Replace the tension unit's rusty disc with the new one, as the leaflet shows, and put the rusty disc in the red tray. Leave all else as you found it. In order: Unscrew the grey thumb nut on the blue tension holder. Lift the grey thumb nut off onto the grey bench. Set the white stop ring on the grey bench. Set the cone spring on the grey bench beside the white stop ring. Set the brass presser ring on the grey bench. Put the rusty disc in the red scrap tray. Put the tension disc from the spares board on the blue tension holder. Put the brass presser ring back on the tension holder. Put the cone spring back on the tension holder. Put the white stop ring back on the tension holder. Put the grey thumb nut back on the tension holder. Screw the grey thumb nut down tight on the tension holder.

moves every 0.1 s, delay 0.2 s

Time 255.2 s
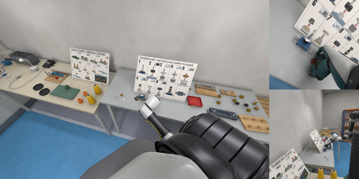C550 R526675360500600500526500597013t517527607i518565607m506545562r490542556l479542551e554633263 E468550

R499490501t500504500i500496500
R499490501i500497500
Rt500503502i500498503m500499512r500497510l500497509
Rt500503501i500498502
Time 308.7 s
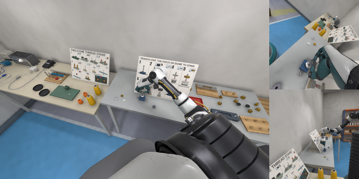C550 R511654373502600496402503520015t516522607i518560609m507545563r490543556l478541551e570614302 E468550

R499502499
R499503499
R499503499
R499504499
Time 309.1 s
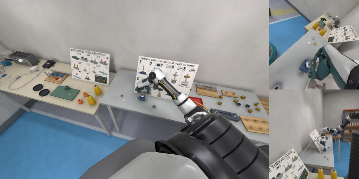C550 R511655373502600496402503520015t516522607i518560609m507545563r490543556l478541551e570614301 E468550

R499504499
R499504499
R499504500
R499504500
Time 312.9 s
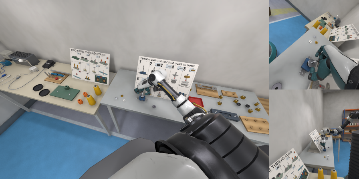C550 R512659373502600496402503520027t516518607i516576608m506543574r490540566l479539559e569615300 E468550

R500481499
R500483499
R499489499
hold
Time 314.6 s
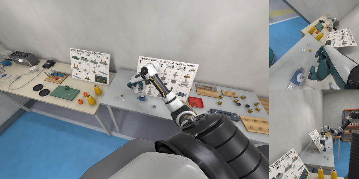C550 R498647376502600498402502520022t516521606i517572607m506544573r490540565l478539559e555619306 E468550

R462515505t501500500i500501500
R465517503501500500500t501500500i500501500
R469518502502500500500
R475518502i500499500
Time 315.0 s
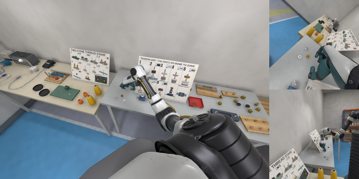C550 R483653379501600498402501520023t517520606i517572608m506544574r490540566l479539560e537623306 E468550

R481517502
R487517502
R490516501
R493515501t500501500
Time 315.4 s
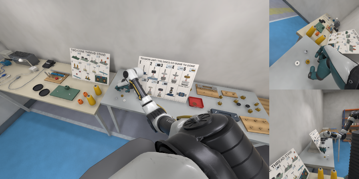C550 R474661381501600500402501520022t517521606i517572608m506544574r490540566l479539560e525624305 E468550

R495513500
R496512500
hold
R499501499
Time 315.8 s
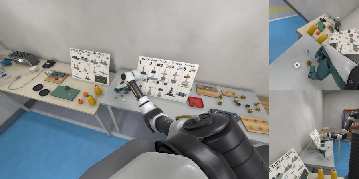C550 R471668381501600500402501520021t517522606i517572608m506544574r490540566l479539560e521623305 E468550

hold
hold
R500500498
R500502498
R501504497
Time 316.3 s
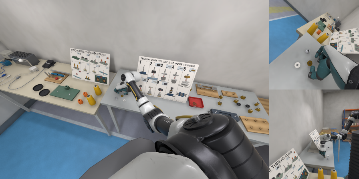C550 R471669382501600500402501520021t517522606i517572608m506544574r490540566l479539560e521623305 E468550

R500504497
R500505497
R500505498
R500506498
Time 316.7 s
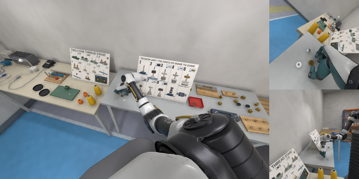C550 R471671381501600500402501520021t517522606i517572608m506544574r490540566l479539560e521624304 E468550

R499505498
R499504499
R500503499
hold
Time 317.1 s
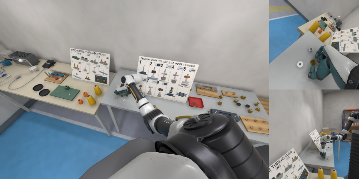C550 R471674381501600500402501520021t517522606i517572608m506544574r490540566l479539560e521624304 E468550

hold
hold
Rt500505500i500495500
hold
Ri500495500
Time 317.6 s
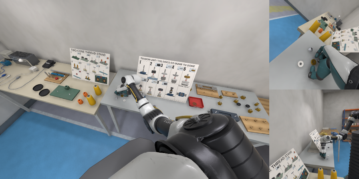C550 R471675381501600500402501520020t517522606i517571608m506544574r490540566l479539560e521624304 E468550

Ri500495500
Ri501495500
Rt501502500i501495500
Rt501503500i501495500
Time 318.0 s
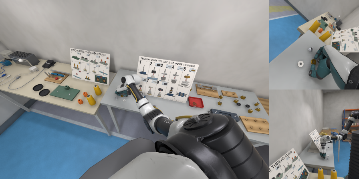C550 R471675381501600500402501520012t517527606i517565608m506544574r490540566l479539560e521624304 E468550

Rt500504500i500495500
Rt500500499i500499500
Rt500502499i500497498m500500498r500500498l500501498
Rt500503498m500500497r500500497l500500497
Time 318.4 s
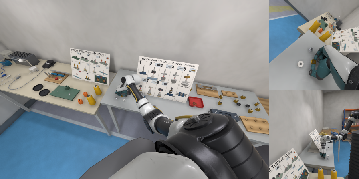C550 R471675381501600500402501520008t517529607i518561609m506544574r490540566l479539560e521624304 E468550

Rt501504499i501496498m500500497
Rt500503499i501495498m500500497r500500497l500500497
Rm500500497r500500497
Rm500500497l501501498
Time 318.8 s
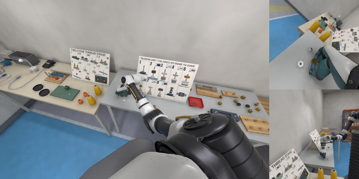C550 R471675381501600500402501520008t518530606i518561608m506544571r490540563l479539557e521624304 E468550

Rm500500497r500500497l501501498
hold
Rm500500497r500501498l500501498
hold
hold
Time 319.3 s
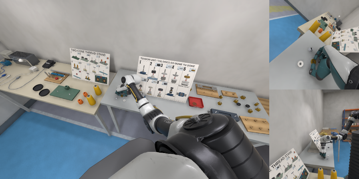C550 R471674381501600500402501520007t518530607i518562608m506544567r490540560l479540554e521624304 E468550

Rm500501499r500501499
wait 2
R499498499
R499497499
R499495499
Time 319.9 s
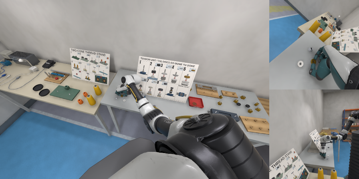C550 R471674381501600500402501520008t518530607i518562608m506545564r490542558l479541553e521624304 E468550

R499494499
R500494499
R500494498
R500495498
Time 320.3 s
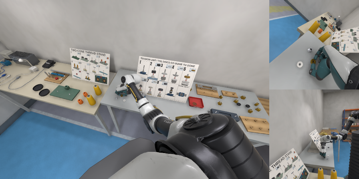C550 R471673381501600500402501520008t518530607i518561608m506545564r490542558l479541553e521624304 E468550

R500496499
hold
hold
hold
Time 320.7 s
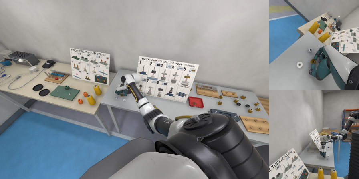C550 R471672381501600500402501520008t518530607i518561608m506545564r490542558l479541553e521624304 E468550

R500493499
R500487498
R501483498
R503483498
R505482498499500500500
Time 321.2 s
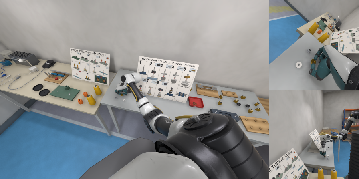C550 R471670381501600500402501520008t518530607i518561608m506545564r490542558l479541553e521624304 E468550

R506482498
R508481498
R510481497
R515479497
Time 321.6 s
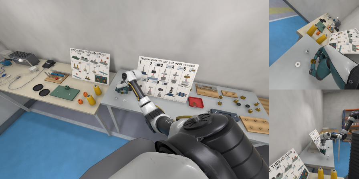C550 R473664381501600500402501520008t518530607i518561608m506545564r490542558l479541553e523624305 E468550

R520480496499500500500
R525481496
R528483496
R530484495
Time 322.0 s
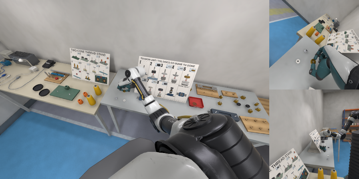C550 R479656380501600499402501520008t518530607i518561608m506545564r490542558l479541553e530624305 E468550

R531486495499499500500
R530488494
R530490493499500500500
R533493491
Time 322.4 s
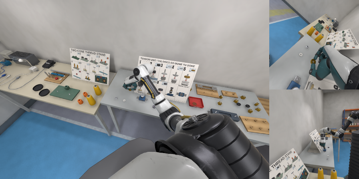C550 R491651378501600499402501519008t518530607i518561608m506545564r490542558l479541553e544622306 E468550

R536494491499500501500
R533495492
R527496493499500500500
R517499495
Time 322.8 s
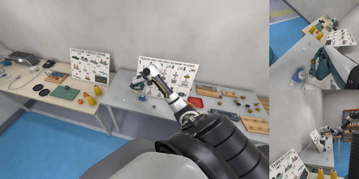C550 R504648375500600498402501519008t518530607i518561608m506545564r490542558l479541553e562616305 E468550

R509502497
R503505498
R501506499
R500506499
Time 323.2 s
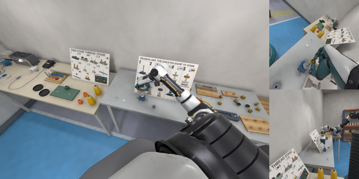C550 R511648373500600497402501519008t518530607i518561608m506545564r490542558l479541553e573610303 E468550

R500504499
R500503499
R500502500
R499501499
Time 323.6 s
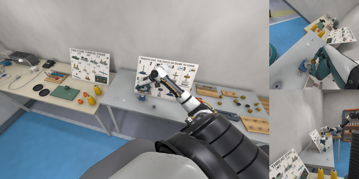C550 R512651373500600497402501519008t518530607i518561608m506545564r490542558l479541553e573611303 E468550

R499500499
Rt499502498r499501499
hold
hold
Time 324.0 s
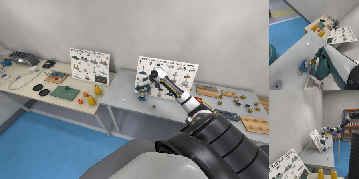C550 R512652373500600497402501519008t518530607i518561608m506545564r490542558l479541553e573611302 E468550

R500500499
hold
R500500499
R500499499
